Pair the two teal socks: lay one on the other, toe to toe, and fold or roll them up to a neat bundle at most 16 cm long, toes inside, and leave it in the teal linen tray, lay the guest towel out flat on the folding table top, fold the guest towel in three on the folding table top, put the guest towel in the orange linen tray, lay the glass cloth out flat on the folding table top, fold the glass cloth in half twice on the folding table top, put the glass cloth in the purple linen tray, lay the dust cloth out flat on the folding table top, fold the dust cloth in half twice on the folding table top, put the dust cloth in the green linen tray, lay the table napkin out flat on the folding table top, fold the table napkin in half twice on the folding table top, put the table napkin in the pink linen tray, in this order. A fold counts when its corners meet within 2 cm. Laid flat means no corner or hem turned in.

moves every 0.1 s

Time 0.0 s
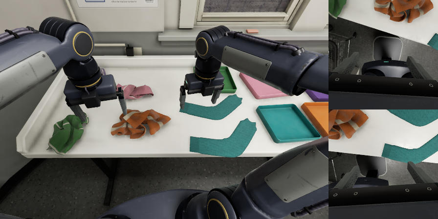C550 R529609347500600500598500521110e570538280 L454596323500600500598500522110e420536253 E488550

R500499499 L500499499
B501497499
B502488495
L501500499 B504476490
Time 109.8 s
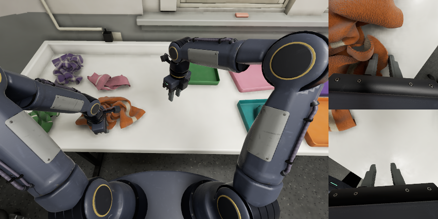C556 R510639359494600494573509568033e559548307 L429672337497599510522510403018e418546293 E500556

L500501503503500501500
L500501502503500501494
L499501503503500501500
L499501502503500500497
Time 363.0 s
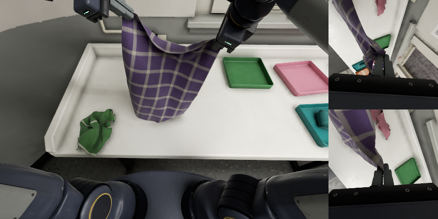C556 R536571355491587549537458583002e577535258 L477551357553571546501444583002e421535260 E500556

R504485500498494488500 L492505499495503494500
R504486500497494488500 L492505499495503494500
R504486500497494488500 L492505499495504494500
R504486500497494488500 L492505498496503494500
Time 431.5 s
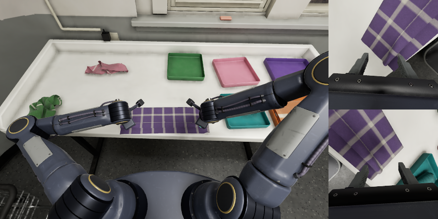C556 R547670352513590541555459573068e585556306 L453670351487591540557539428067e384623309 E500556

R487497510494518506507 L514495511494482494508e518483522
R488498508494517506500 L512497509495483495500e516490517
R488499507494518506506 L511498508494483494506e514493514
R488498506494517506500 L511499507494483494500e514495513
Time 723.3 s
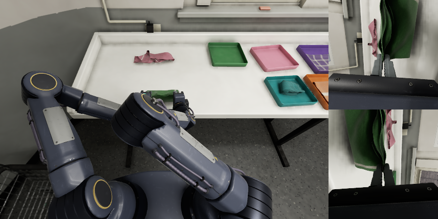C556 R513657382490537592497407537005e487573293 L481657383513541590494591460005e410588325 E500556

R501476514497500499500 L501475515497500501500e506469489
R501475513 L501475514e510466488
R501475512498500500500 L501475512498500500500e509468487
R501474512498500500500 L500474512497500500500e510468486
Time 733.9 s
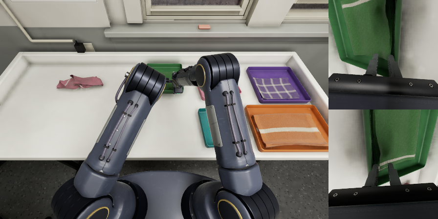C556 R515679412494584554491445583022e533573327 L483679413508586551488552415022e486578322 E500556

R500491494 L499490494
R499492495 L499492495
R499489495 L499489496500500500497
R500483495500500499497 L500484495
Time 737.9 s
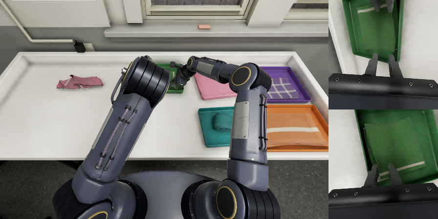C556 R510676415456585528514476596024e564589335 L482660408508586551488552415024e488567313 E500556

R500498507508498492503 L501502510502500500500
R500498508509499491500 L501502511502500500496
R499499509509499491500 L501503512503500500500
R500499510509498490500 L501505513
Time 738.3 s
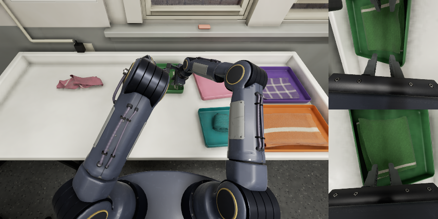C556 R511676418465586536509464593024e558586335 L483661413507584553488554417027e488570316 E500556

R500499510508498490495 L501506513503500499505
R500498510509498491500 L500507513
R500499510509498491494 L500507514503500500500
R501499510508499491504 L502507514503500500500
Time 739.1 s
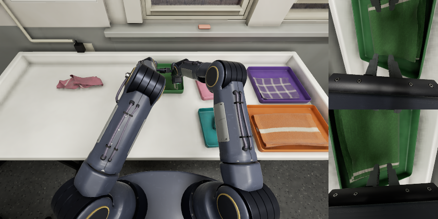C556 R511676428484581556491443581017e542584334 L484668425508580559489560421022e486581324 E500556

R501501512506501494500 L500510515503500500493
R501503513504502497500 L501513516
R501508513503503499500 L500516517502499499492
R501511514502503500497 L501519518
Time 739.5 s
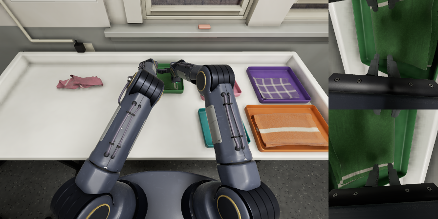C556 R511678434491578562489437577020e537589335 L484675433508578562489562422016e485590328 E500556

R500513513502503500500 L501519518502500500500e497536511
R500510511 L501517514e497531509
R500507507501502500500 L501512509e496523506
L499505504e496512504
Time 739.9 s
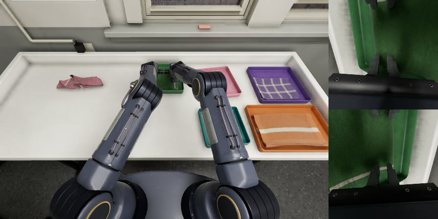C556 R512682439493577563492436576017e535597337 L485682439508578563489563423016e483602331 E500556

R500501499 L500501500501500499500e498506502
hold
hold
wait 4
L498499498
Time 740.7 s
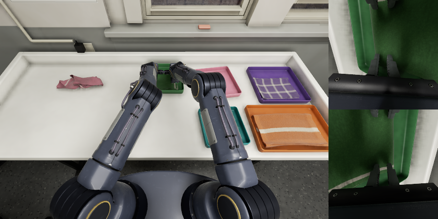C556 R512683440493577564492436576017e535598337 L485683440509577563490564424016e483603332 E500556

hold
hold
hold
hold
R500501499 L500501498
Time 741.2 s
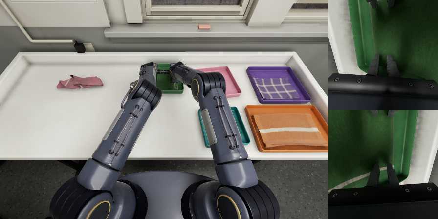C556 R512683440493577564492436576017e535598337 L484683440509577563490564424016e483603332 E500556

R500504499 L500504498
R500505498 L499505499
R500503498 L499503499
R499502498 L500502499
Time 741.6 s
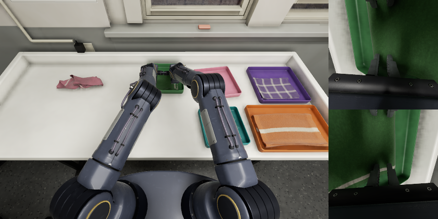C556 R512684440493577564492436576017e534599337 L484684440509577563490564424016e483604332 E500556

hold
R500502498 L500502498
hold
R500502499 L500501499
R500502501 L500501501
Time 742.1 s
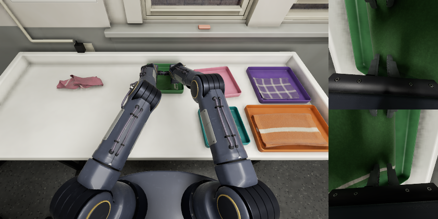C556 R511684440493577564492436576016e534599338 L484685440509577563490564424016e483604332 E500556

R500502502 L500501502
R500502503 L500502503
R500502503 L499501504
R500502503 L499501504
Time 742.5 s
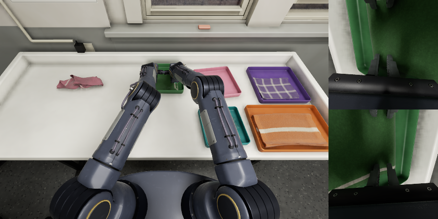C556 R511684442493577564492436576016e535602338 L484685442509577563490564424016e482606333 E500556

R500501504 L499502504
R500501503 L500501503
R500502502 L500501502
R500502501 L499501501
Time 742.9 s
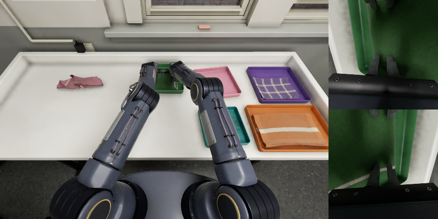C556 R511684444493577564492436576016e535604338 L485685444509577563490564424016e481609334 E500556

R500502500 L499501500
hold
hold
R500494497500500500504 L499494497500500500504
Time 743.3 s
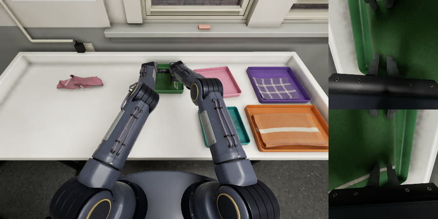C556 R511684444493577564492436576016e535605339 L484685444509577563490564424016e480609334 E500556

R500485494500500500508 L498485495500500500508
R501476488 L496475489499500501500
R503472481499500500512 L494471480499500501512
R506471475498500500500 L491471473498500500500
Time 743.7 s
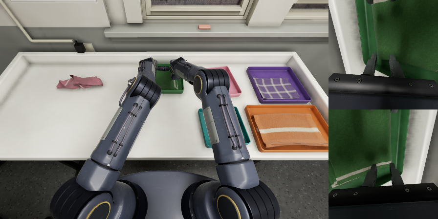C556 R512677439493577563492436577029e536593336 L483677439508578563489563423029e483598331 E500556

R507474470497501500503 L488475470498500500503
R507479469 L488480470498500500500e501464486
R507481469498500500500 L489482469498500500500e501467485
R508483468498500500500 L490483467498499500500e499468484
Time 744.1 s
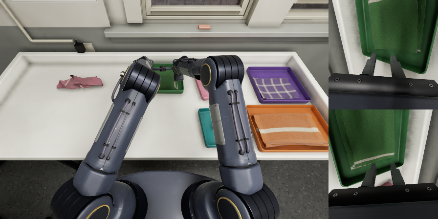C556 R516666426493579561493439579032e537576329 L478667426508579561489561422032e483580325 E500556

R507484467498500500505 L491484466498499501505e497469483
R506486466498500500500 L491486466497499501500
R507486465498500500500 L491486465
R507489463498500499500 L491489464498498500500
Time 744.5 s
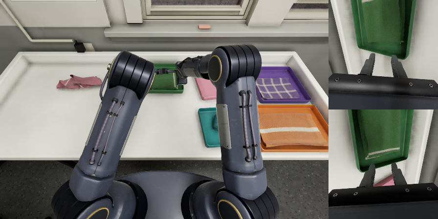C556 R519660412493580559493441580037e538563321 L475661412507581558490559420037e480566317 E500556

R507491464498500499503 L491491464498498500503
R505493470498500500500 L493493471
R504496478498500500500 L494495479499499500500
R502498488 L498498489
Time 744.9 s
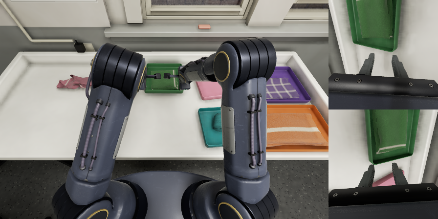C556 R521658402494582557492442581040e539555315 L472658401506582557492557419040e476557311 E500556

L499500495
hold
hold
R500500499
B500504500
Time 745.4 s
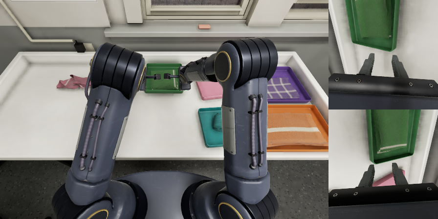C556 R521658401494582557492443582040e539554314 L472659401506582557492557418040e476557310 E500556

B500511500
B500520500
B500529500
B500537500
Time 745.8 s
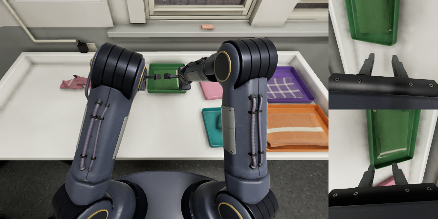C556 R520658401494582557492443582040e538554314 L471658401505582557491557418040e475557310 E500556

L498499499 B500543499
B500549499
B500557500
B500561500
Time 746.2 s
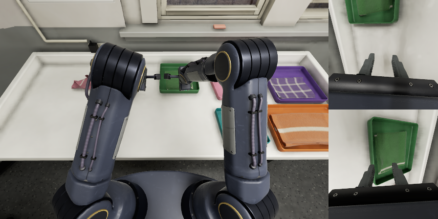C556 R521658401494582557492443582040e538554314 L472658401506582557492557418040e476557310 E500556

B500566500
B500571499
B500572500
B500573500
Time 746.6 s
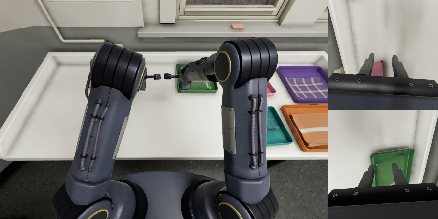C556 R521658401494582557492443582040e539554314 L472658401506582557492557418040e477557310 E500556

B500574500
R500499499 B500575499
B500574499
B500571500
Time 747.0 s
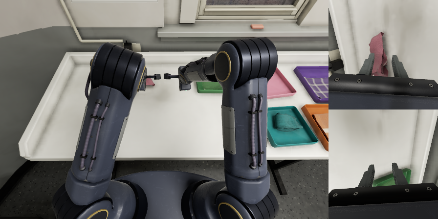C556 R521658401494582557492443582040e539554314 L472658401506582557492557418040e477557310 E500556

B500565500
B500561499
B500556499
B500550500
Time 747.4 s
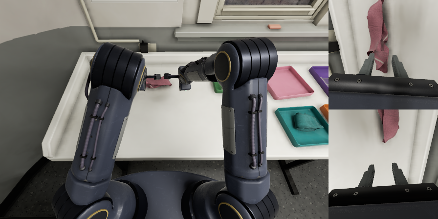C556 R521658401494582557492443582040e539554314 L472658401506582557492557418040e477557310 E500556

B500545500
B500537500
B500530500
B500521500
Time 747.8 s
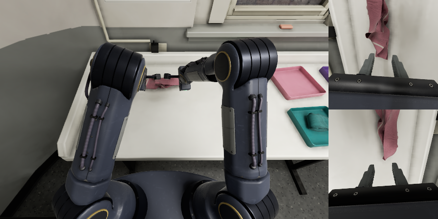C556 R521658401494582557492443582040e539554314 L472658401506582557492557418040e477557310 E500556

B500512500
hold
hold
hold
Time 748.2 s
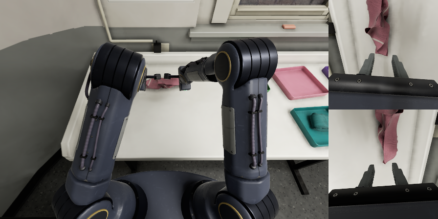C556 R521658401494582557492443582040e539554314 L472658401506582557492557418040e477557310 E500556

hold
hold
R502505500502499500500
R504512502504498500503
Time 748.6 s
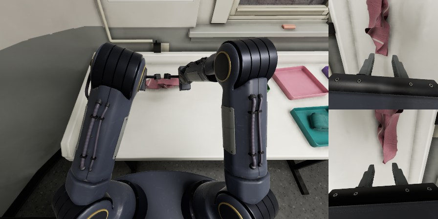C556 R521659401493581558492442581040e538555314 L472658401506582557492557418040e476557310 E500556

R506521505506498500500
R507524508508497501497
R507528509508497501500
R507527511507497501492
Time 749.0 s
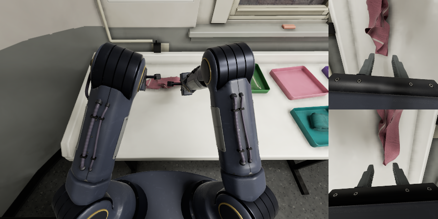C556 R524669405490576565489434575043e532562319 L472658401506582557492557418040e476557310 E500556

R505526512506497501500
R505525512505498501500
R503521510504499500500
R501513507503499500500
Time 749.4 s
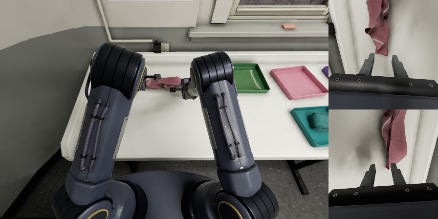C556 R526680410488571570488429570035e528572326 L472658401506582557492557418040e476557310 E500556

R499507504
hold
R500499499
hold
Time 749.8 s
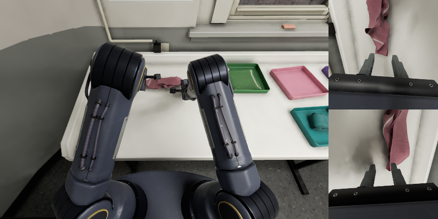C556 R526681411487570570488428569035e527575327 L472658401506582557492557418040e476557310 E500556

hold
hold
hold
R500498499
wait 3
R501500502501500500500
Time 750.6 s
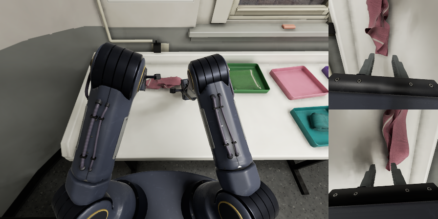C556 R526681411487570570487428569035e528574327 L472658401506582557492557418040e476557310 E500556

R502501505501500500503
R502502507501501500500
R502502508502502501500
R501502509
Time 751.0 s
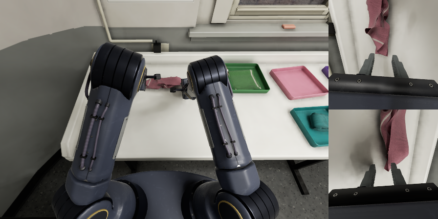C556 R526682414488568572489427568036e527577328 L472658401506582557492557418040e476557310 E500556

R502501510502501500496
R501501510501501500500
R500501510501501500500
R500500511501501500500
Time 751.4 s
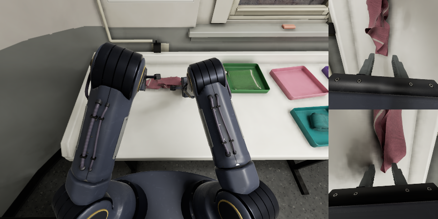C556 R527683419488567573490426566034e528580330 L472658401506582557492557418040e476557310 E500556

R499500512501500500496
R499499512
R499500510500500500492
R500501505
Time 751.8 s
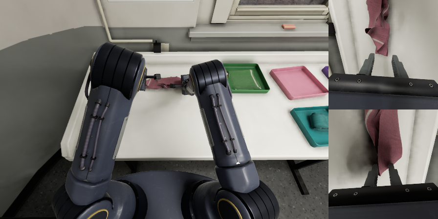C556 R527683424489567574490426566022e530583331 L472658401506582557492557418040e476557310 E500556

R500503501500500500492
R501503497
R501502496500500500494
R500500496
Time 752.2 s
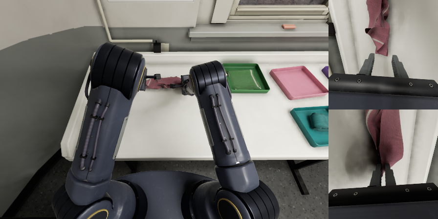C556 R527685424489567573490426566006e530584332 L472658401506582557492557418040e476557310 E500556

hold
hold
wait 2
R500500499500501500497
hold
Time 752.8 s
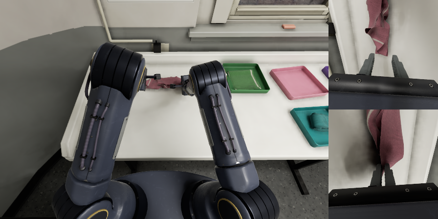C556 R527685423489567573490426566006e530584332 L472658401506582557492557418040e476557310 E500556

R499500499
R500500499
hold
R500499499501500500500
